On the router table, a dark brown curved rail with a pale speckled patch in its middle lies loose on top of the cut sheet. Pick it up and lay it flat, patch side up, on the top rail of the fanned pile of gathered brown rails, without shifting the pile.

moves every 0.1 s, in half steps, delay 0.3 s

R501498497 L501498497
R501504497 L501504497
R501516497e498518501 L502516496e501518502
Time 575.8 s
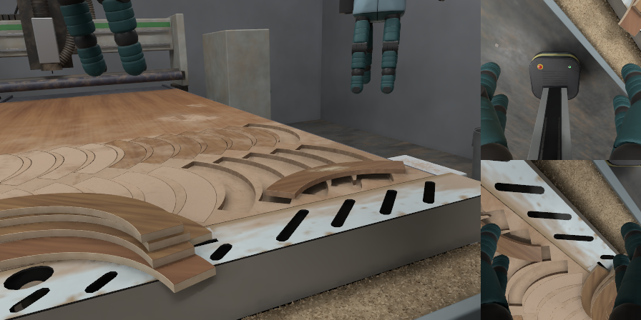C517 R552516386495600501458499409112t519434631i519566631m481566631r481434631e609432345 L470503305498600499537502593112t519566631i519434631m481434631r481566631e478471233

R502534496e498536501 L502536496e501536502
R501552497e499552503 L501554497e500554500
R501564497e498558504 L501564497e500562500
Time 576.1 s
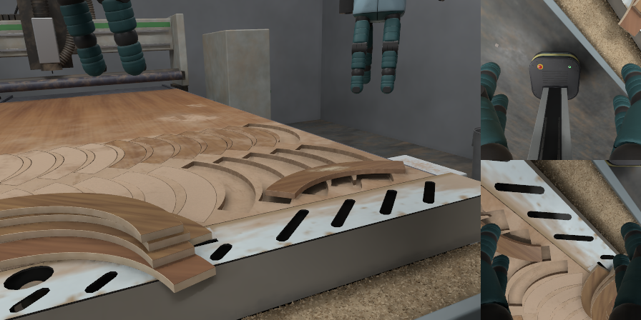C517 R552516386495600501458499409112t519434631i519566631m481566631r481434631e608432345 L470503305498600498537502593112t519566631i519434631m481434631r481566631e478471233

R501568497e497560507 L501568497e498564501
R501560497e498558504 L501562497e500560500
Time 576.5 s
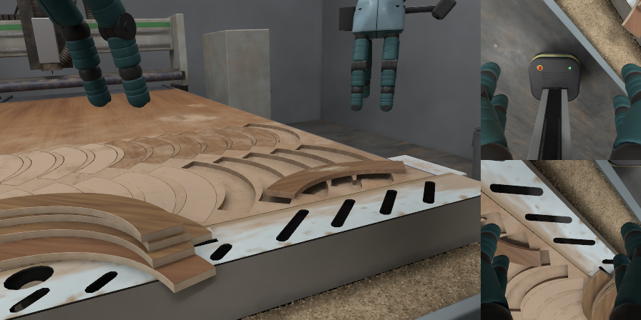C517 R552521386495600501458499409112t519434631i519566631m481566631r481434631e608438345 L470509305498600498537502593112t519566631i519434631m481434631r481566631e478478233

R502548496e499558498 L502548496e502554503
R502534499e501548497 L501534497e505542504
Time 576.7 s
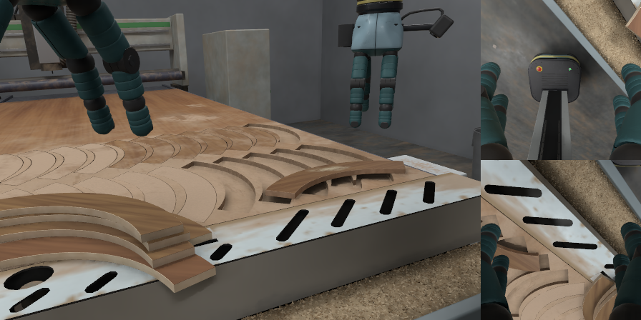C517 R552528386495600501458498409112t519434631i519566631m481566631r481434631e608443345 L470515305498600498537502593112t519566631i519434631m481434631r481566631e478483233

hold
hold
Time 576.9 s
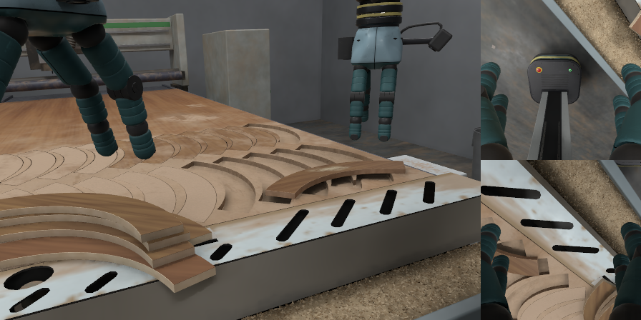C517 R552533386495600501458498409112t519434631i519566631m481566631r481434631e608447345 L470520305498600498537502593112t519566631i519434631m481434631r481566631e478487233

R501500497
hold
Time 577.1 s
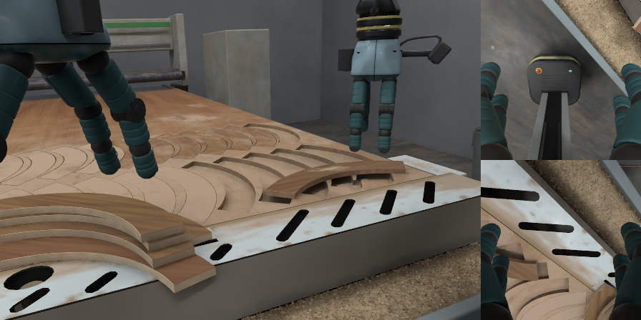C517 R553536386495600500458498409112t519434631i519566631m481566631r481434631e608451345 L470523305498600498537502593112t519566631i519434631m481434631r481566631e478491233

hold
R508504514500498500500e508514516
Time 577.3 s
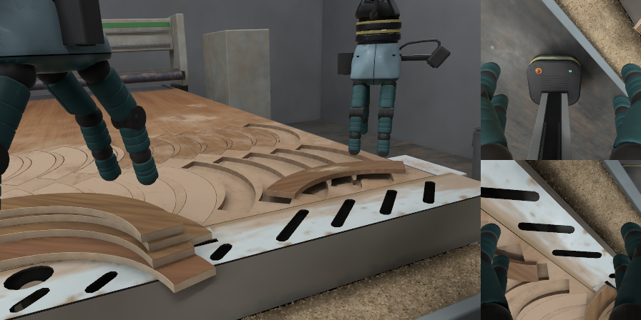C517 R552537387495600501458498409112t519434631i519566631m481566631r481434631e609453344 L470524305499600498537502593112t519566631i519434631m481434631r481566631e478492233

R518508536500496500500e518532533
R529516566500490500500e523550549
R538524592500486500500
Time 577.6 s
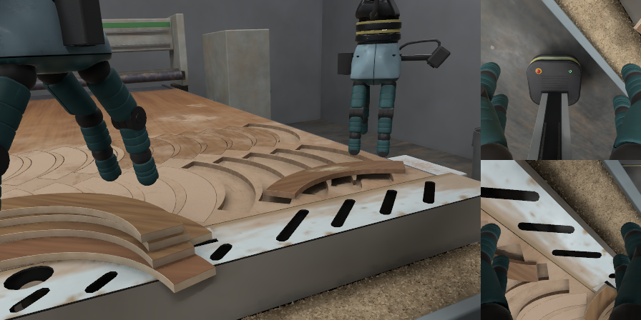C517 R552537386495600501458499409112t519434631i519566631m481566631r481434631e608453345 L470524305498600498537502593112t519566631i519434631m481434631r481566631e478492233

R545530611502480499500
R548534623503474501500
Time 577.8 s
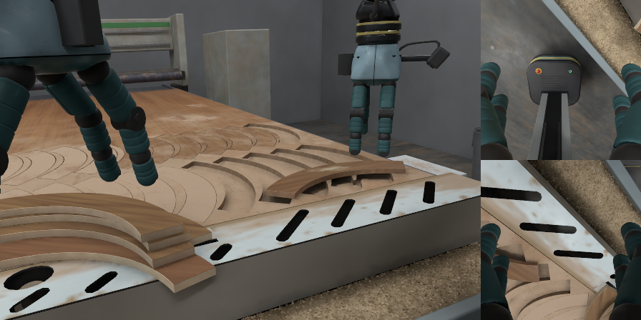C517 R553537388495600500458498409112t519434631i519566631m481566631r481434631e610455346 L470524305498600498537502593112t519566631i519434631m481434631r481566631e478492233

R548536630503470501500
R548540635503470501500
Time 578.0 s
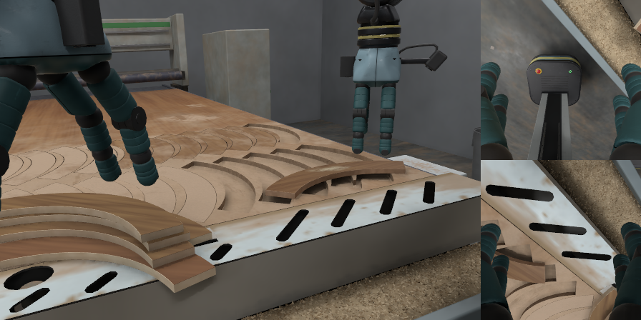C517 R556539395495600500462498408112t519434631i519566631m481566631r481434631e611459350 L470524305498600498537502593112t519566631i519434631m481434631r481566631e478492233

R550542638503468498500
R555544638504468500500
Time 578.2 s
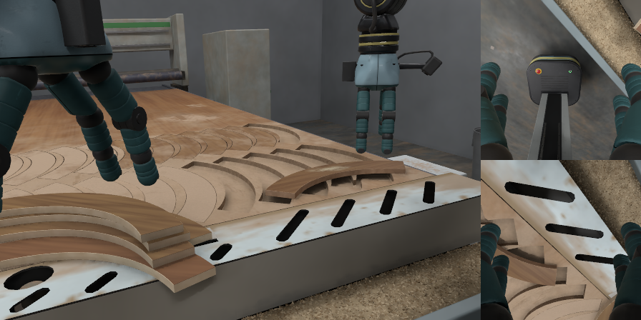C517 R559541404495600499467498406112t519434631i519566631m481566631r481434631e611463355 L470524305498600498537502593112t519566631i519434631m481434631r481566631e478492233

R554548633504470500500
R555550626504474500500
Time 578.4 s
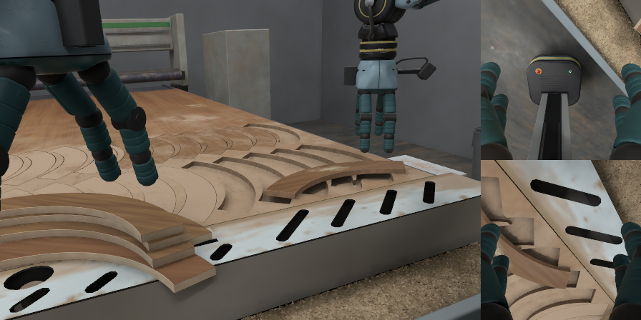C517 R563544415494600498475497403112t519434631i519566631m481566631r481434631e610468360 L470524305498600499537502593112t519566631i519434631m481434631r481566631e478492233

R546552605503480498500
R541550585503486498500
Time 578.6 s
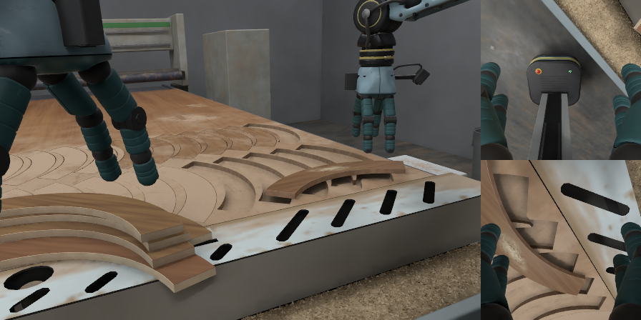C517 R566548426494600498484497401112t519434631i519566631m481566631r481434631e608475365 L470524305498600499537502593112t519566631i519434631m481434631r481566631e478492233

R536546565503490498500
R529542550
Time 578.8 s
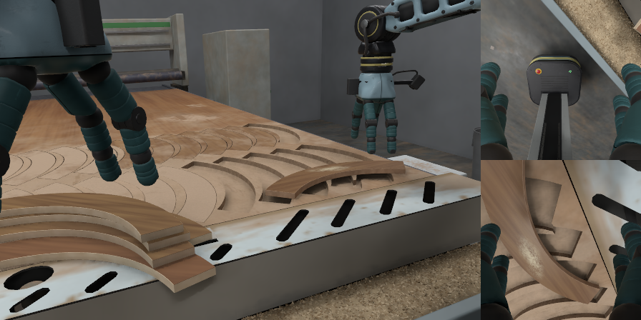C517 R570551437494600498492498400112t519434631i519566631m481566631r481434631e605482370 L470524305498600499537502593112t519566631i519434631m481434631r481566631e478492233

R520534537 L502498496
R511522521503500501500
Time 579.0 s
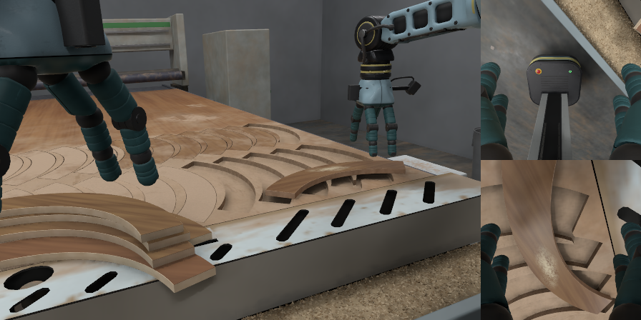C517 R572555445495600498497497400112t519434631i519566631m481566631r481434631e601489374 L470524305498600499537502593112t519566631i519434631m481434631r481566631e478492233

hold
hold
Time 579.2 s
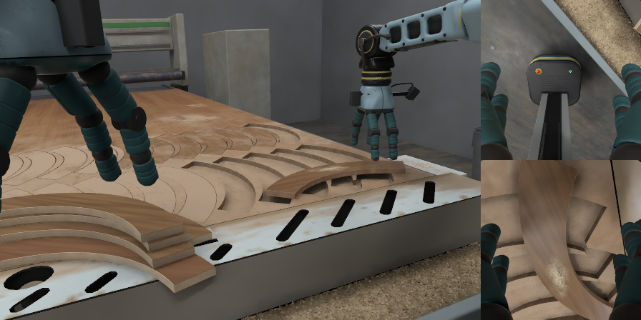C517 R575559449495600498499498400112t519434631i519566631m481566631r481434631e596493376 L470524305498600499537502593112t519566631i519434631m481434631r481566631e478492233

hold
hold
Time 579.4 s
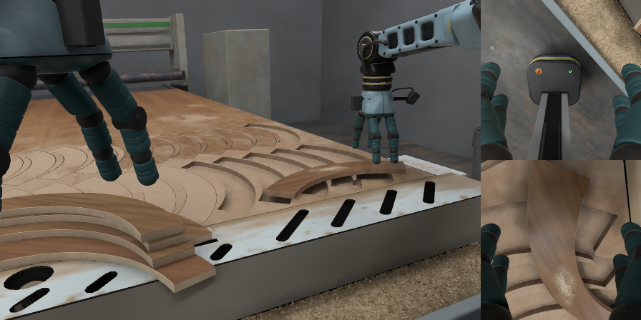C517 R576561452495600498499498400112t519434631i519566631m481566631r481434631e592495377 L470524305498600498537502593112t519566631i519434631m481434631r481566631e478492233

hold
R500512500t500509500i500491500m500491500r500509500
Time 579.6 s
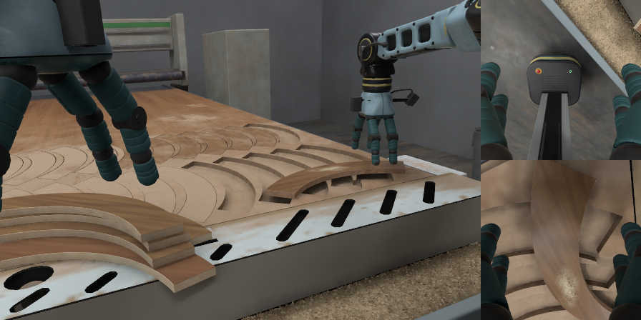C517 R576562453495600498499498400112t519434631i519566631m481566631r481434631e591496377 L470524305498600498537502593112t519566631i519434631m481434631r481566631e478492233

R499526503t500506501i500494502m500494502r500506502
R499536503t500515504i500476505m500476505r500524505
R500536500t500503499i500497499m500497499r500503499
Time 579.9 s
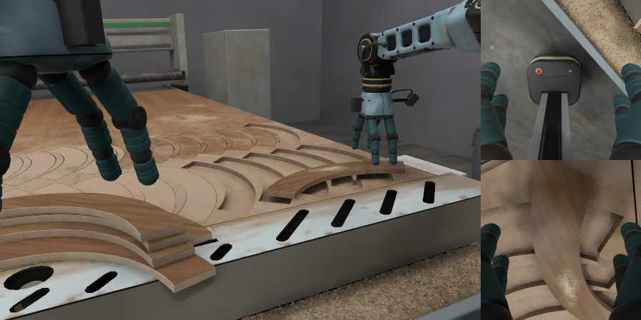C517 R576562453495600499499499400112t519434631i519566631m481566631r481434631e591496377 L470524305498600498537502593112t519566631i519434631m481434631r481566631e478492233

R502530499t500500498i500502497m500502497r500498497
R502522496t500497498i500506497m500506497r500494497
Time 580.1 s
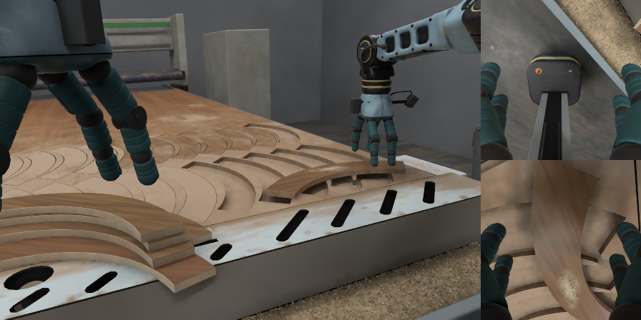C517 R576563453495600499499499400104t519440632i519560632m481560632r481440632e590497377 L470524305498600498537502593112t519566631i519434631m481434631r481566631e478492233

Rt500502500i500498500m500498500r500502500
Rt500517501i500475501m500475501r500525501
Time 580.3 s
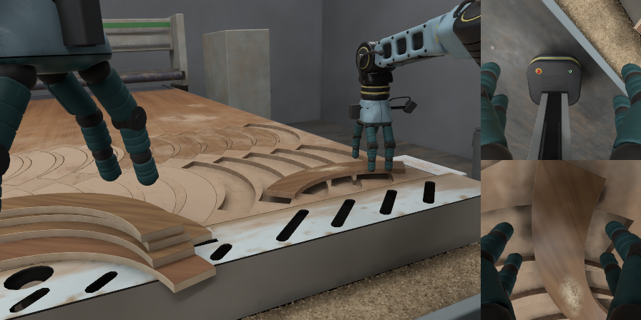C517 R576566454495600499499498400087t519447634i519550635m481550635r481450635e588498378 L470524305498600498537502593112t519566631i519434631m481434631r481566631e478492233

R501500494t500501499i500499499m500499499r500501499
Rt500508500i500487500m500487500r500513500
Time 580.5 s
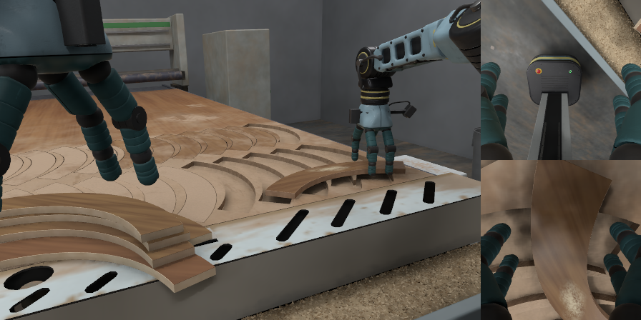C517 R576568454495600499499498400095t519444631i519555632m481555632r481445632e587500378 L470524305498600498537502593112t519566631i519434631m481434631r481566631e478492233

Rt500492499i500511498m500511498r500489498
hold
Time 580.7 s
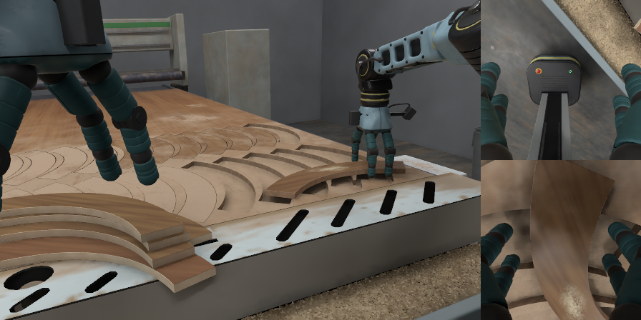C517 R576569454495600499499499400083t519450632i519549633m481549633r481451633e587500378 L470524305498600498537502593112t519566631i519434631m481434631r481566631e478492233

hold
hold
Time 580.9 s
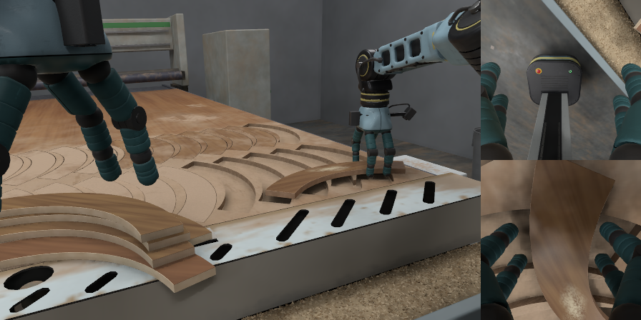C517 R576570454495600499499499400078t519451632i519546632m481546632r481454632e587500378 L470524305498600498537502593112t519566631i519434631m481434631r481566631e478492233

R501498494t500511500i500489500m500489500r500511500
R503500493
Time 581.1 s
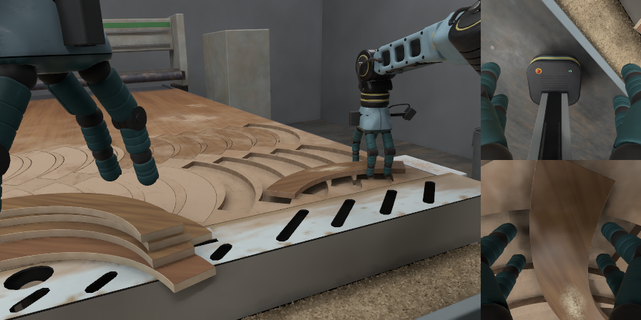C517 R576570454495600499499499400085t519448631i519550632m481550632r481450632e587500378 L470524305498600498537502593112t519566631i519434631m481434631r481566631e478492233

Rt500511500i500489500m500489500r500511500
Rt500511500i500489500m500489500r500511500
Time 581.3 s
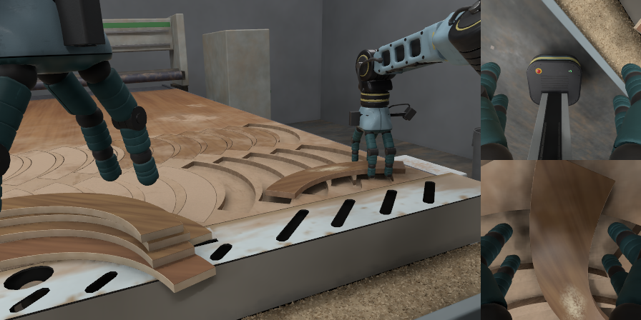C517 R576570454495600499499499400091t519446631i519553631m481553631r481447631e587500378 L470524305498600498537502593112t519566631i519434631m481434631r481566631e478492233

R501498494t500512500i500489500m500489500r500511500
Rt500511500i500489500m500489500r500511500
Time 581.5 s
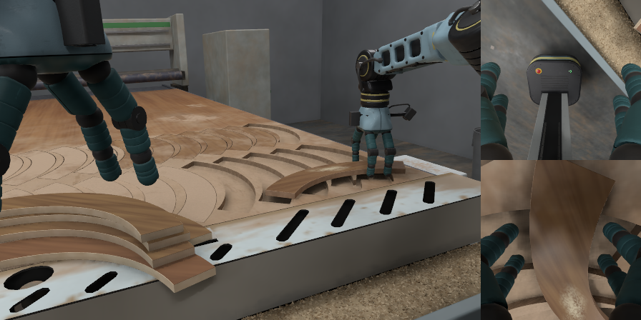C517 R576570454495600499499499400075t519454631i519546631m481546631r481454631e587500378 L470524305498600498537502593112t519566631i519434631m481434631r481566631e478492233

Rt500506499i500488498m500489498r500511498
Rt500519495i500468491m500470492r500529492
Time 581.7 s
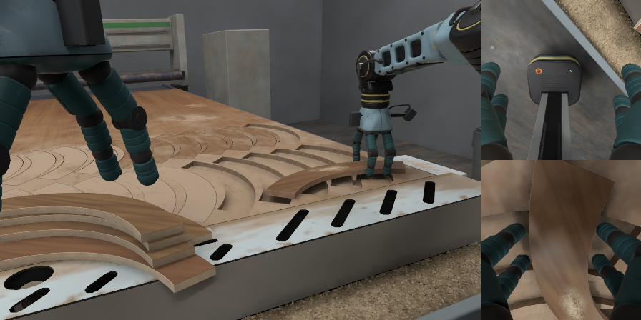C517 R576570454495600499499499400064t519460631i519541631m481541631r481459631e588500378 L470524305498600498537502593112t519566631i519434631m481434631r481566631e478492233

Rt500531490i500452480m500454481r500545481
R500494493t500532489i500452479m500453479r500546479
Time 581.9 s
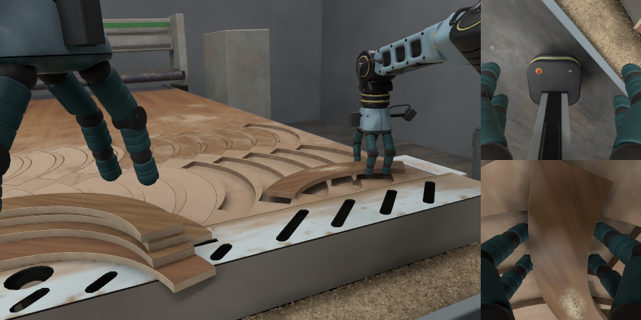C517 R576570454495600499499499400057t519464632i519538632m481536632r481464632e588500378 L470524305498600498537502593112t519566631i519434631m481434631r481566631e478492233

R500482493r500546480
R501466490501500502500i500452479r500545480
R502444480500500504500
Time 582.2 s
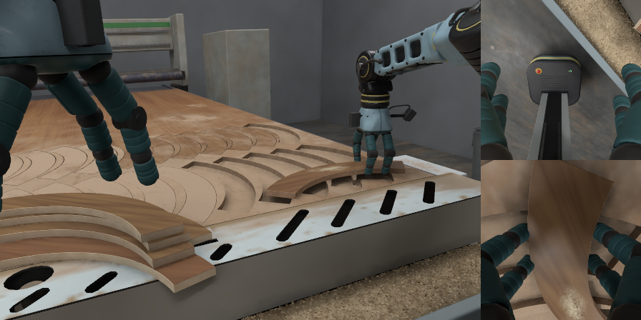C517 R576570454495600499499499400054t519465631i519536631m481535631r481466631e587500378 L470524305498600498537502593112t519566631i519434631m481434631r481566631e478492233

R502428468499500506500e569478486
R501428460499500506500e579490484
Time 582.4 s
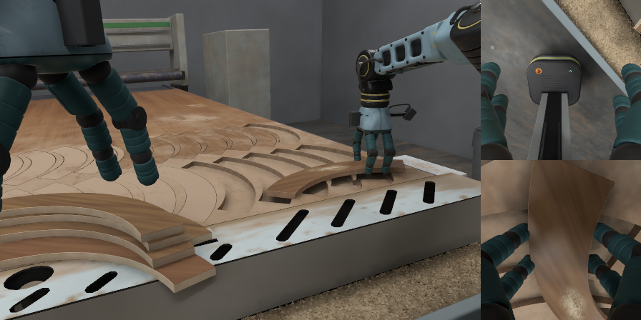C517 R576569454495600499499499400054t519466630i519536631m481535631r481466631e588500378 L470524305498600498537502593112t519566631i519434631m481434631r481566631e478492233

R496442455500498504500e574496483
R492456453
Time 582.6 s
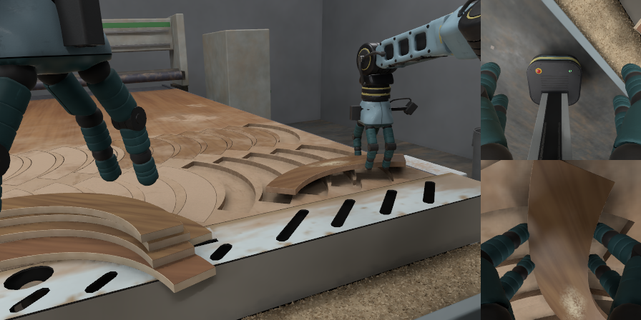C517 R576565453494600499499499400054t519466630i519536631m481535631r481466631e590498377 L470524305499600498537502593112t519566631i519434631m481434631r481566631e478492233

R493466450
R499468449
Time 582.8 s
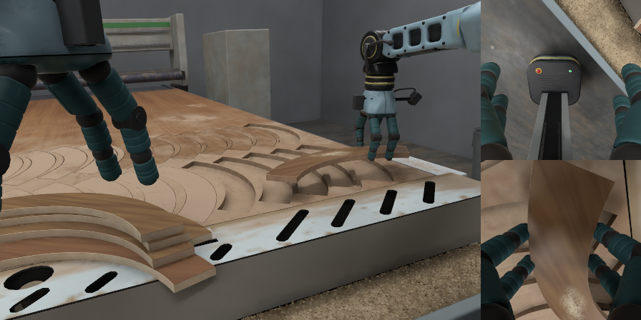C517 R576559451493600499499499400054t519466630i519536631m481535631r481466631e597496376 L470524305499600498537502593112t519566631i519434631m481434631r481566631e478492233

R502470442497500502500
R503474437
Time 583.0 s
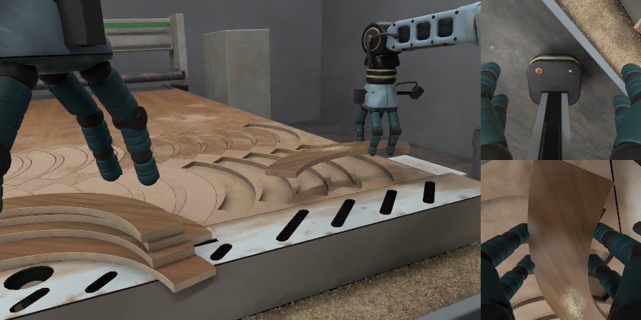C517 R575556448493600500500500400054t519466630i519536631m481535631r481466631e602495375 L470524305499600498537502593112t519566631i519434631m481434631r481566631e478492233

R502482447
hold
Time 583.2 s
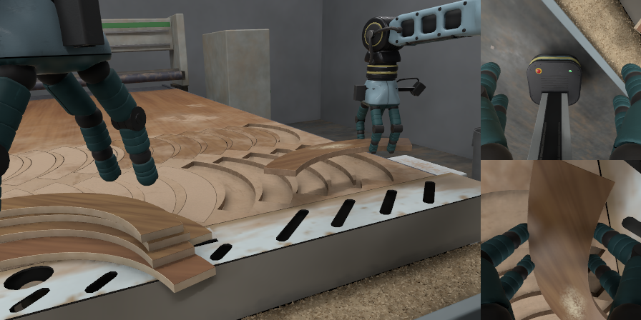C517 R575554444493600500500500400054t519466630i519536631m481535631r481466631e605492373 L470524305499600498537502593112t519566631i519434631m481434631r481566631e478492233

hold
R502496492
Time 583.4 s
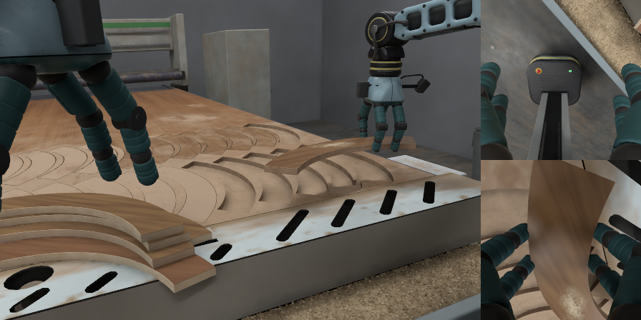C517 R575552440492600499500499400054t519466630i519536631m481535631r481466631e608487370 L470524305499600498537502593112t519566631i519434631m481434631r481566631e478492233

hold
hold
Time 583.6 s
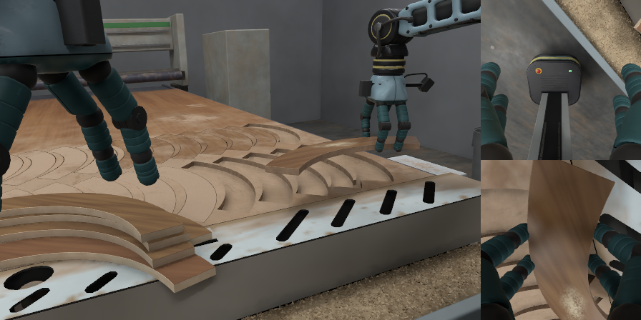C517 R575552437492600499500499400054t519466630i519536631m481535631r481466631e610485369 L470524305498600498537502593112t519566631i519434631m481434631r481566631e478492233

hold
R502498496499500503500e506520506
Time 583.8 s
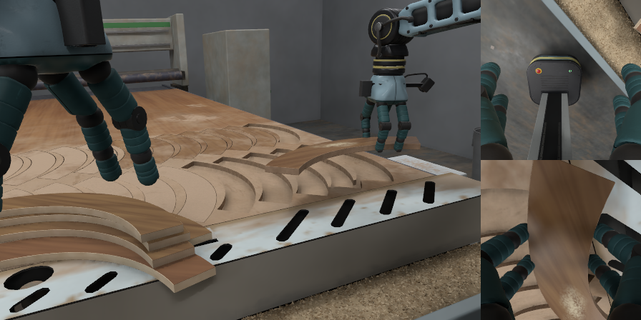C517 R575552437492600499500498400054t519466630i519536631m481535631r481466631e610484368 L470524305498600498537502593112t519566631i519434631m481434631r481566631e478492233

R501498497e513538506
R501498497e517552508
Re515556509
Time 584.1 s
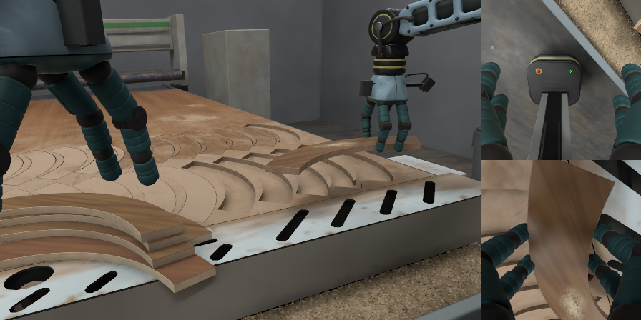C517 R575552437492600498500498400054t519466630i519536631m481535631r481466631e611484368 L470524305498600498537502593112t519566631i519434631m481434631r481566631e478492233

Re511556510
Re505552509
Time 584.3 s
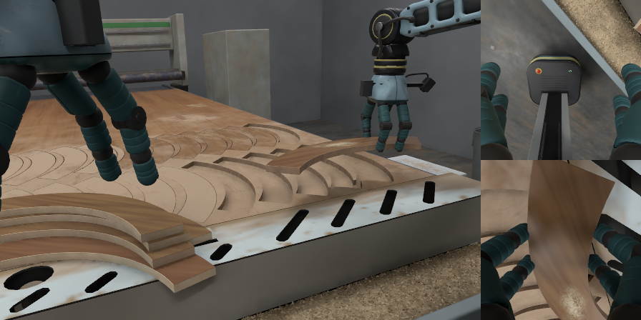C517 R575552437492600498500498400054t519466630i519536631m481535631r481466631e612486368 L470524305498600498537502593112t519566631i519434631m481434631r481566631e478492233

Re503548508
Re500544507
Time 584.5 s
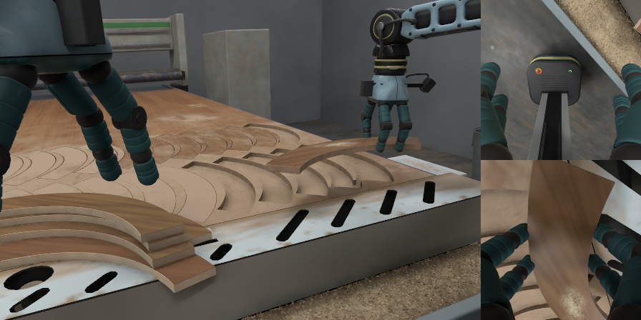C517 R575552437491600498500498400054t519466630i519536631m481535631r481466631e613490369 L470524305498600498537502593112t519566631i519434631m481434631r481566631e478492233

Re499540506
Re497536507
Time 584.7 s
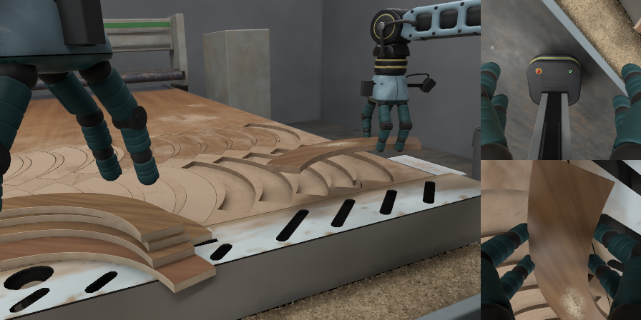C517 R575552437491600498500498400054t519466630i519536631m481535631r481466631e614494369 L470524305498600498537502593112t519566631i519434631m481434631r481566631e478492233

Re494532506
R498496497e494528506
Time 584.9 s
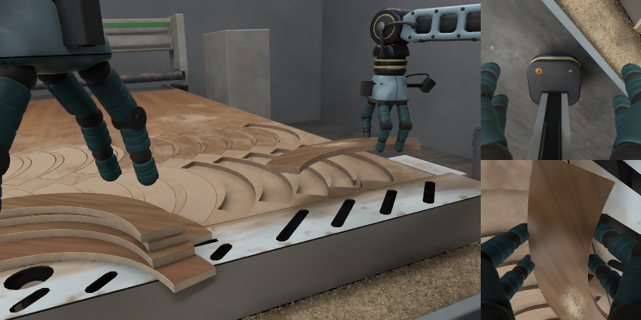C517 R575552437491600498500498400054t519466630i519536631m481535631r481466631e615497370 L470524305498600498537502593112t519566631i519434631m481434631r481566631e478492233

R481492488500504500500e491522508
R457484477500506500500
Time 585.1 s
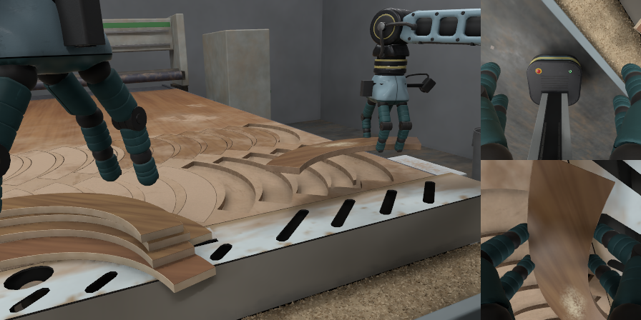C517 R575552437491600498500498400054t519466630i519536631m481535631r481466631e615500370 L470524305498600498537502593112t519566631i519434631m481434631r481566631e478492233

R425478462500512500500
R399476447498518501500
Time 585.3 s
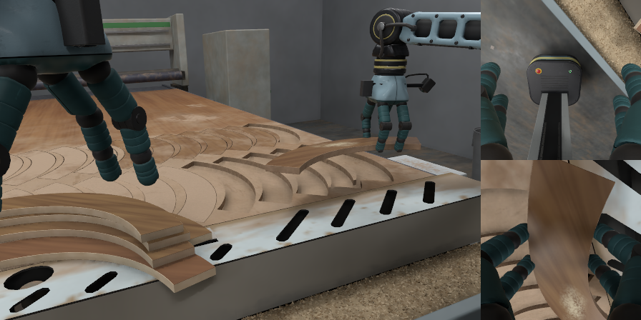C517 R575552437491600498500498400054t519466630i519536631m481535631r481466631e615502370 L470524305498600498537502593112t519566631i519434631m481434631r481566631e478493233

R381480437499522503500
R371484429499526503500
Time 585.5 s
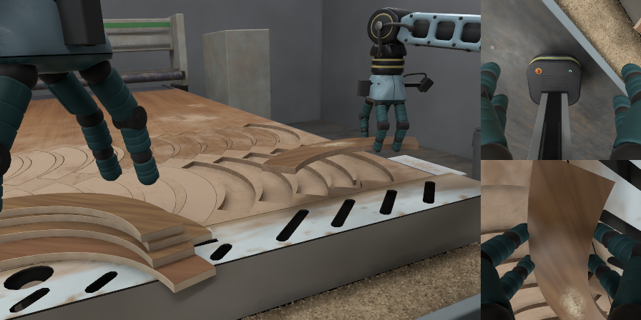C517 R573551436492600498498498400054t519466630i519536631m481535631r481466631e614504371 L470524305498600498537502593112t519566631i519434631m481434631r481566631e478492233

R369488426499528503500
R368490424498530501500
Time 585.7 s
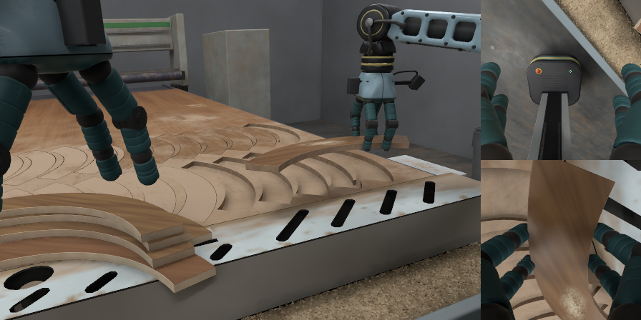C517 R568550433492600499496498400054t519466630i519536631m481535631r481466631e612504372 L470524305498600498537502593112t519566631i519434631m481434631r481566631e478492233

R368490424498532501500
R371492425499532503500
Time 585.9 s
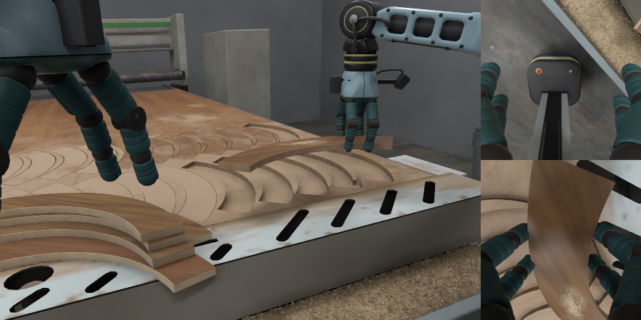C517 R556548427492600500488499401054t519466630i519536631m481535631r481466631e609504373 L470524305498600498537502593112t519566631i519434631m481434631r481566631e478492233

R369494426499534503500t499530491i501452479m501453479r501545480e416500517 Le501500502
R368494427499534503500e408496515
